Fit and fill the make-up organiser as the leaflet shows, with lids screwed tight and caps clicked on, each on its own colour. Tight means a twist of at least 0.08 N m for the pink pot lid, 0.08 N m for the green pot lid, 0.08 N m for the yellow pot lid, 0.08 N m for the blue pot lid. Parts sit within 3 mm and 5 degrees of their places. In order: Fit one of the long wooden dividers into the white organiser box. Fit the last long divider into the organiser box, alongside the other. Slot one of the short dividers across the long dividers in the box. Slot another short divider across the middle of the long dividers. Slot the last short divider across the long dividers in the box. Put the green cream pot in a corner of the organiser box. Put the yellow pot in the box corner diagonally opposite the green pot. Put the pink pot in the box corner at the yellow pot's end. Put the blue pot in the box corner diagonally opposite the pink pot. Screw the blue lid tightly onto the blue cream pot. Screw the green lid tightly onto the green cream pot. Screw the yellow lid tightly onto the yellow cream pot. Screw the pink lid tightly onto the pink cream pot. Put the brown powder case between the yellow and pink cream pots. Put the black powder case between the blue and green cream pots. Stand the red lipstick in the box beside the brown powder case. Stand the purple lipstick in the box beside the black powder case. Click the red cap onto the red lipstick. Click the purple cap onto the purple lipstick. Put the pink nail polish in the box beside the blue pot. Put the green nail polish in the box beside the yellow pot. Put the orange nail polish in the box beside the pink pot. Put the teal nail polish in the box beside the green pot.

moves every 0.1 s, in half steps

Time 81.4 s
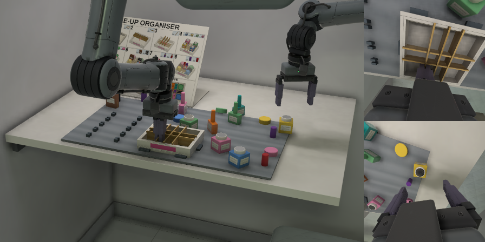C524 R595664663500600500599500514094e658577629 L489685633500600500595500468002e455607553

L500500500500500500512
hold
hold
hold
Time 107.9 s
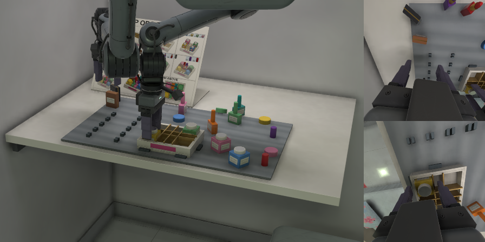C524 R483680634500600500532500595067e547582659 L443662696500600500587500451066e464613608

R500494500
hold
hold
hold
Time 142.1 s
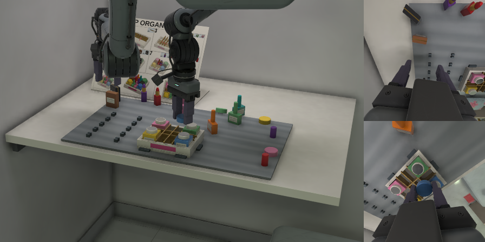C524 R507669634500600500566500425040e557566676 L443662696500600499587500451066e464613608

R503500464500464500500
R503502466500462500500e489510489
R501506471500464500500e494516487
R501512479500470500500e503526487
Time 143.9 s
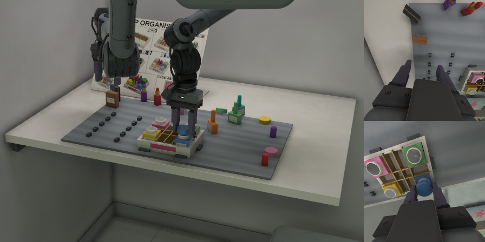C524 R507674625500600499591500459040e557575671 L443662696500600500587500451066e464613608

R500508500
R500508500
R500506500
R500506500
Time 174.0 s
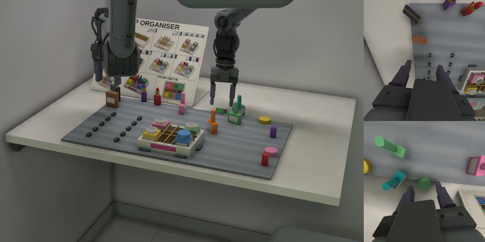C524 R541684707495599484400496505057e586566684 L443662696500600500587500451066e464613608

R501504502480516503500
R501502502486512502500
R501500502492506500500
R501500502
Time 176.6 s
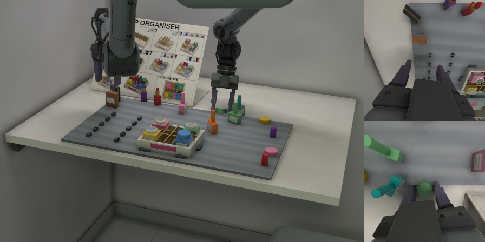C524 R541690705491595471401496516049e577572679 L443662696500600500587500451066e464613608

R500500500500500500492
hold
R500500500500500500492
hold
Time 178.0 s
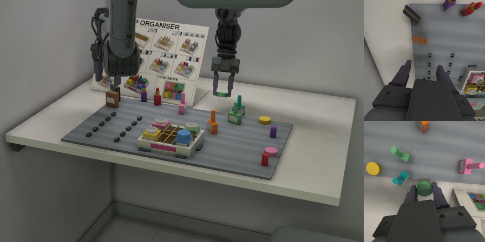C524 R540674706492596474400493504040e590560686 L443662696500600500587500451066e464613608

R485462467506466507500
R484470463504466507500
R484474465504464509500
R487482468506464509500
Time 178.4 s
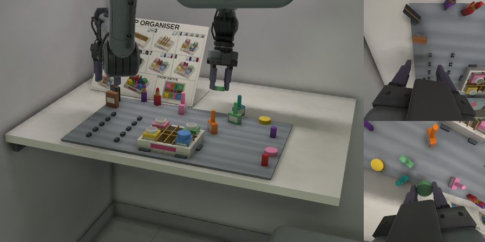C524 R538667699493597476403488481040e594554688 L443662696500600499587500451066e464613608

R487490468506466507500
R485496469504466507500
R486498471504466507500
R486500471506466507500
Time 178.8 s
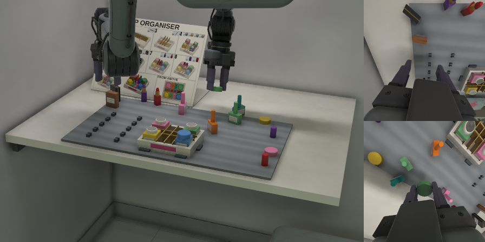C524 R535665691493597478414484452040e594551689 L443662696500600499587500451066e464613608

R486502471506466507500e489488505
R488502470506464507500
R488500472506464507500
R487500473505466505500
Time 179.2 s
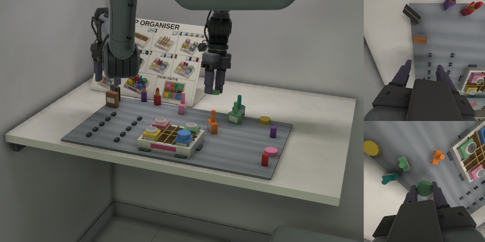C524 R532665685494598481431482430040e592549690 L443662696500600500587500451066e464614608

R487502473505466505500
R488502472505466505500
R488502470503464505500e489502499
R488502472503464505500e495512495
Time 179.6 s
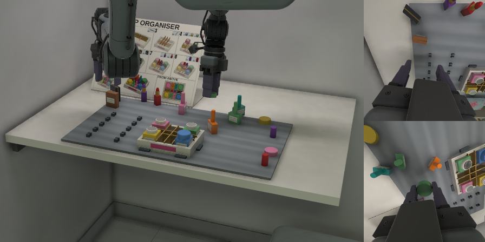C524 R529666679495599484452483414040e588549690 L443662696500600499587500451066e464614608

R486502471505466505500
R486500471505466505500
R486502471505464505500
R487500473505464503500
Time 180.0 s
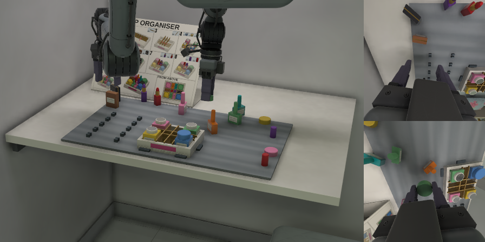C524 R526666673495599486478486404040e585549689 L443662696500600499587500451066e464613608

R487502473505466503500e483508498
R488502472505466503500e493516496
R488502470505464503500
R487500473505464503500
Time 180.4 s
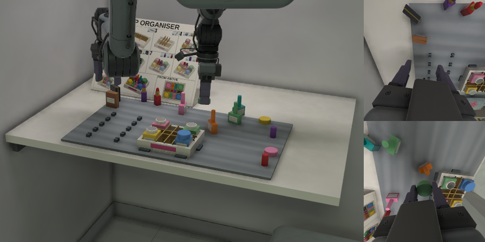C524 R523666666497599489505489401040e581551689 L443662696500600499587500451066e464613608

R487500473505464503500
R488500472505464503500
R488502472503466503500
R486500471502466501500
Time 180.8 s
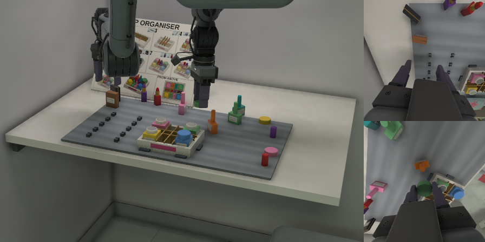C524 R520667660497600491532493405040e575550688 L443662696500600499587500451066e464613608

R488500470504464501500
R488500470504464501500
R488500472504464501500
R487502473504464501500e475508492
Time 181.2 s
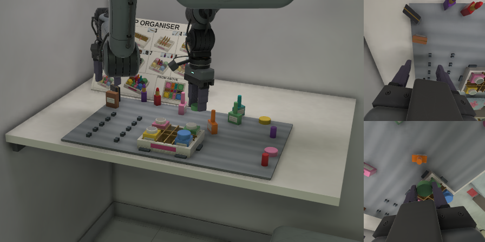C524 R518667654498600494557496418040e568549686 L443662696500600499587500451066e464613608

R487502473504466501500e485520490
R488502470504466501500
R488502472504464501500e479514489
R488504472504464499500e485526490
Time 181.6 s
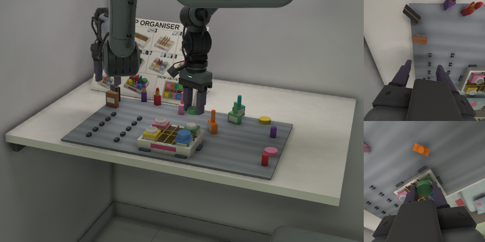C524 R515667648499600497577499436040e563553684 L443662696500600500587500451066e464613608

R489508476504466499500e491532488
R494516485504470499500e498534486
R498524492502476499500e505534488
R499522498502484499500e508530492
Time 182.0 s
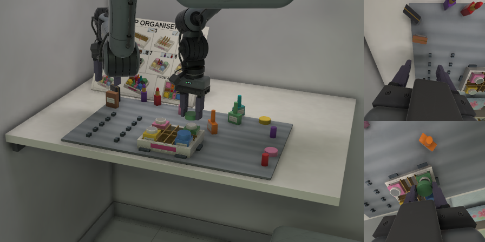C524 R513670644500600499588500453040e563560681 L443662696500600499587500451066e464613608

R500516500500490500500
R500508500500494500500
R500502500
hold
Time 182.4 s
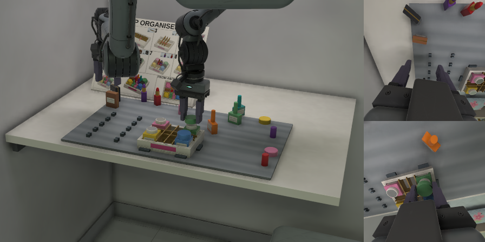C524 R513673644500600499592500460040e563562681 L443662696500600500587500451066e464613608

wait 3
R500502500
R500504500
R502504499
R502504499
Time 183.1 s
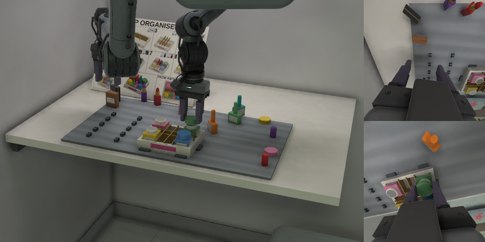C524 R513673644500600499591500460040e563562680 L443662696500600500587500451066e464613608

R500506500
R498508501
R500508500
R500508500
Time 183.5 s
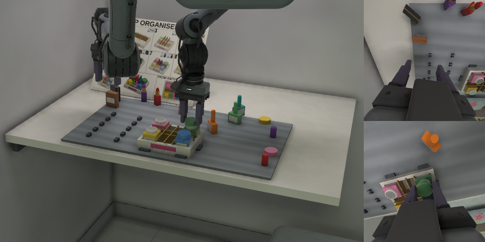C524 R513675644500600499591500460040e563563680 L443662696500600499587500451066e464613608

R500508500
R500508500
R500508500
R500508500
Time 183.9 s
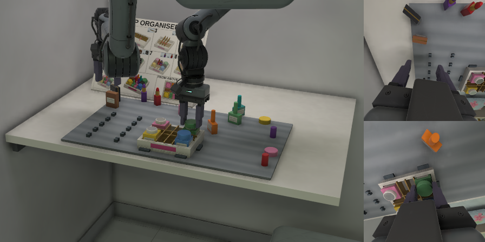C524 R513676644500600499591500460040e563564680 L443662696500600499587500451066e464613608

R500500500
hold
hold
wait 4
R500500500500506500500
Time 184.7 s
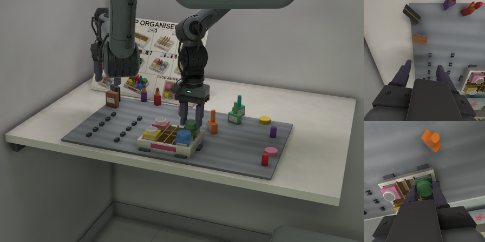C524 R513677644500600499591500460040e563564679 L443662696500600500587500451066e464613608

R501502502500516500500
R501502502500526500500
R501504502500536500500
R502504499500546500500
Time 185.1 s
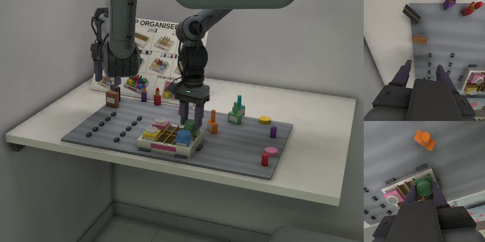C524 R513677644500600499585500447040e565566679 L443662696500600500587500451066e464613608

R502502499500554500500
R500502500500558500500
R500502500500558500500
R500504500500558500500
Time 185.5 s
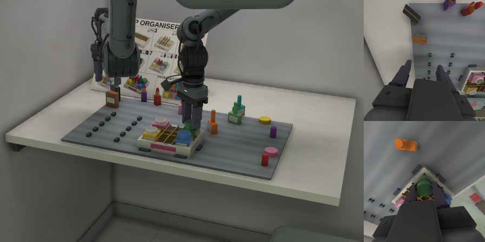C524 R513677644499600500552500415040e568571678 L443662696500600499587500451066e464613608

R500502500500558500500
R500502500500558500500
R500502500500558500500
R500502500498558501500
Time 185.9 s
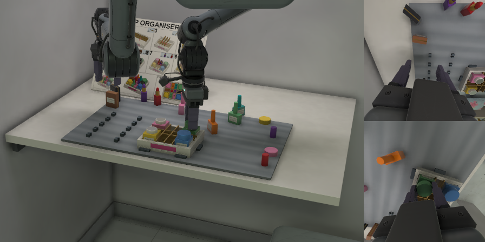C524 R513677644499600501511501401040e572576676 L443662696500600500587500451066e464613608

R500502500498560501500
R500502500500560500500
R500504500500558500500
R500502500500558500500
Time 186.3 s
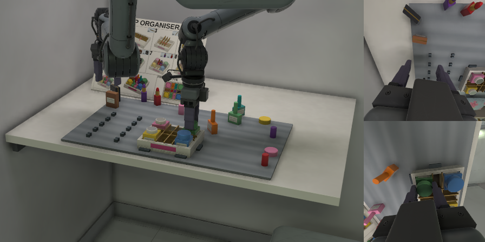C524 R514677644499600501467500406040e575580674 L443662696500600499587500451066e464613608

R500502500500558500500
R500502500500558500500
R500502500498558501500
R500502500498558501500
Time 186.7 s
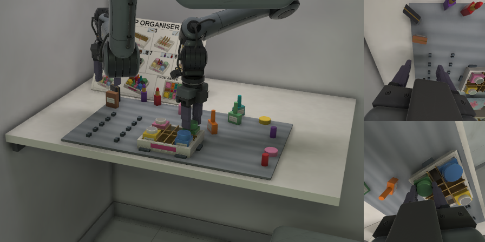C524 R514677644500600500430500428040e578584671 L443662696500600499587500451066e464613608

R500504500500558500500
R500502500500558500500
R500502500500558500500
R500502500500558500500
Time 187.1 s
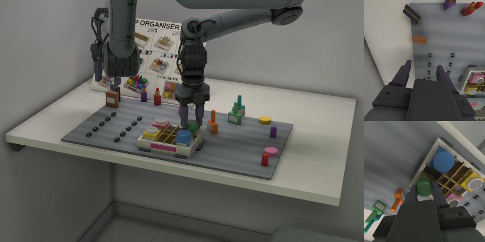C524 R514677644500600500406500465040e580588668 L443662696500600500587500451066e464613608

R500502500501558502500
R500502500501558502500
R500504500500558500500
R498502501500558500500
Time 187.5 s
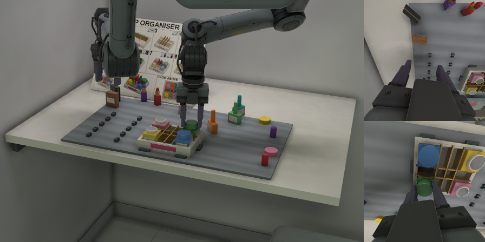C524 R514677643500600501400500503040e582592665 L443662696500600499587500451066e464613608

R500502500500558500500
R500502500501558502500
R500502500501558502500
R500502500500558500500
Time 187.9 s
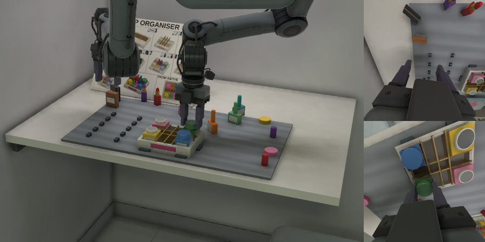C524 R513677643500600500411500545040e583595661 L443662696500600499587500451066e464613608

R498502501500558500500
R498502501500558500500
R500502500500558500500
R500502500501558502500
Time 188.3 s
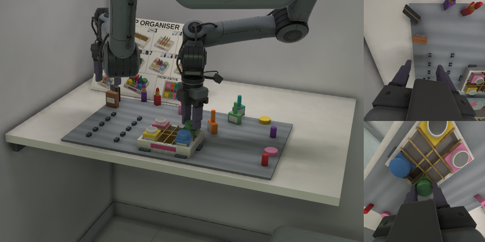C524 R513677643501600500443501582040e584598657 L443662696500600500587500451066e464613608

R500502500501558502500
R500502500502558499500
R498502501500558500500
R500502500500558500500
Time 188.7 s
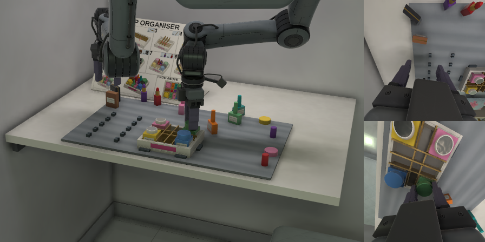C524 R513677644501600500484500599040e585601654 L443662696500600499587500451066e464613608

R501502502500558500500
R500502500502556499500
R500502500502558499500
R500502500500558500500
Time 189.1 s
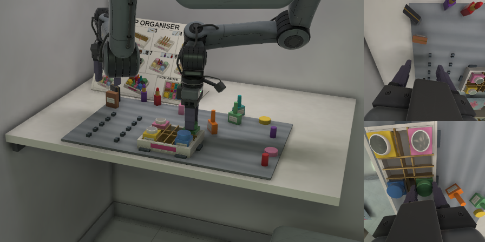C524 R513677644501600500527500596040e585601653 L443662696500600500587500451066e464613608

R501502502500558500500
R500502500500558500500
R500502500502558499500
R500502500502556499500
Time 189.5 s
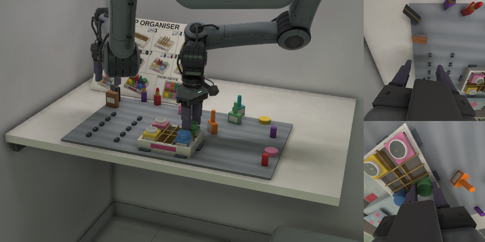C524 R513677644500600499562500579040e585602653 L443662696500600500587500451066e464613608

R501502502500554500500
R501502502500540500500
R500502500500518500500
hold
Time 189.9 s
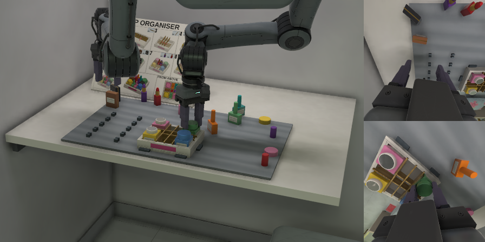C524 R513677644500600499584500554040e586602652 L443662696500600500587500451066e464613608

hold
R500502500502500499514e495486520
R500500500502500499513
Re494490516
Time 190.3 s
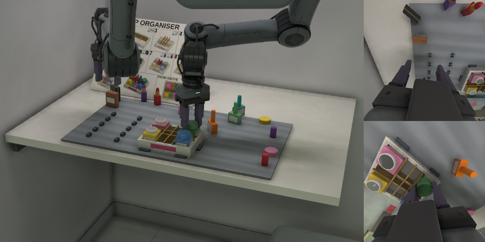C524 R513677644500600500585500553040e585600655 L443662696500600500587500451066e464613608

hold
hold
hold
hold
hold
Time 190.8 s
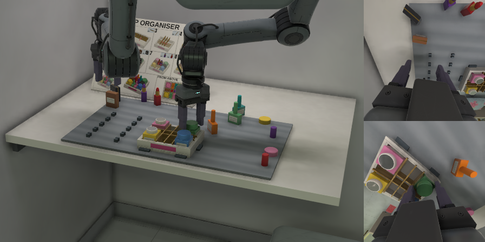C524 R513677644500600500585500553053e585600656 L443662696500600500587500451066e464613608

R501500502500488500500e495488514
R500500500500474500500e492474531
R498500501500458500500e483460546
R498500501498440501500e474444559
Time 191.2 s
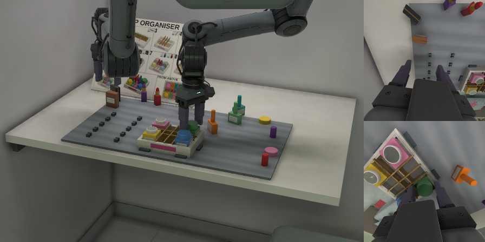C524 R513677644500600500569500573053e583594662 L443662696500600499587500451066e464613608

R500500500498418501500e465432563
R502500499500404500500
R502500499500398500500
R499498498499396498500e475462523
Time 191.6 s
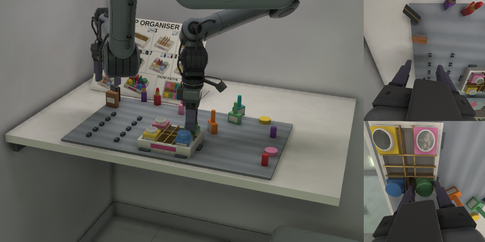C524 R513678643500600500503500600053e577583672 L443662696500600499587500451066e464613608

R500498500499394498500
R499500502500394500500e481472515
R502502499500396500500
R501500498500396500500
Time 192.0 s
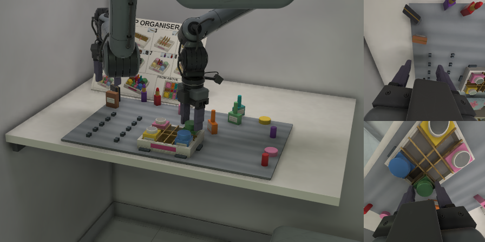C524 R513678643500600501438500578053e572576676 L443662696500600499587500451066e464613608

R498498501500394500500
R499500502500394500500e467458515
R500500500500396500500
R500500500500396500500e481478507
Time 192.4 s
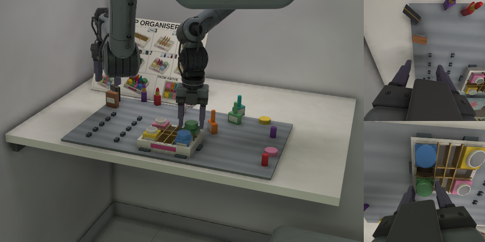C524 R513677644500600501400500500053e565568679 L443662696500600499587500451066e464613608

R500500500500396500500e496494501
R502500499499398498500e500498500
R500498500500418500500e504502499
R500500500500440500500e502502501
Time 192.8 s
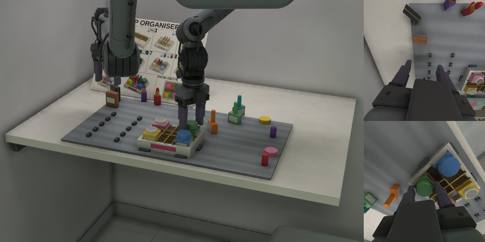C524 R514677644499600501422500437053e565567679 L443662696500600500587500451066e464613608

R500500500500454500500
R500500500500462500500e498498501
R498500501500478500500
hold
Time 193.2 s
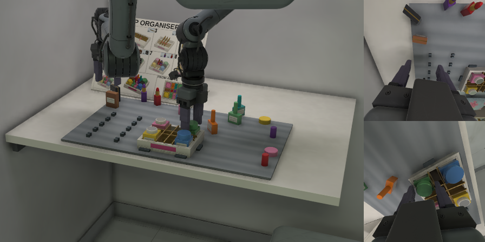C524 R514677644500600500439500421053e564567679 L443662696500600500587500451066e464613608

R500500500
R500500500500500500500
R501500502500500500492
hold
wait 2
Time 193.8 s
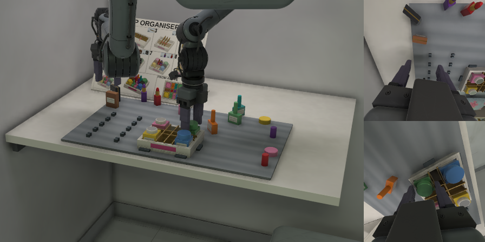C524 R514677644500600500439500421053e564567679 L443662696500600500587500451066e464613608

R500500500500500500492
hold
R500500500500500500492
hold
